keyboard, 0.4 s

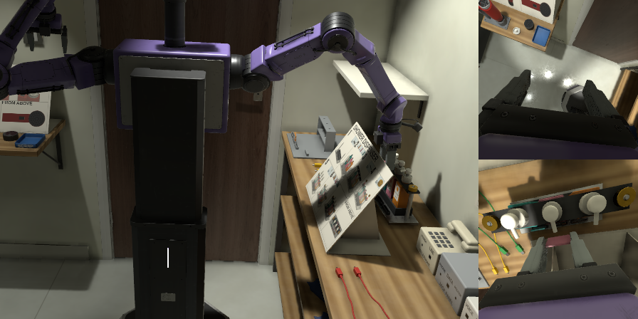R 533 666 1499, 11 99 2, 6 1 -100, 43. L -630 376 1680, -15 90 41, 97 7 21, 94. Base. Camera 828, 2 41 91, 100 -5 0

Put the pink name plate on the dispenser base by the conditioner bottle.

R> a2 f51 s1 x10
